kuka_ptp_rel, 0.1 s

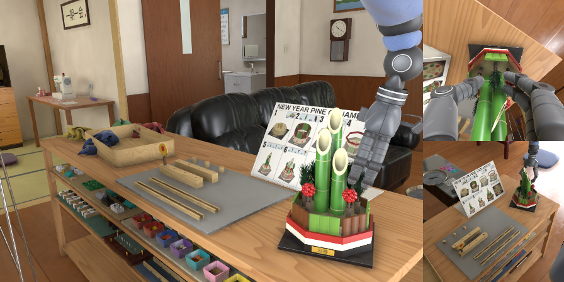R joints 85 56 -117 65 -63 24 -100, 764 -636 177, -9 23 -97, -93 -37 0, 38, tips 0 -31 177, 15 30 178, -15 30 178. Torso joints 930. Camera -20 -967 476, 66 71 -25, 73 -69 -4

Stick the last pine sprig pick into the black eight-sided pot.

GRIP(39.7)
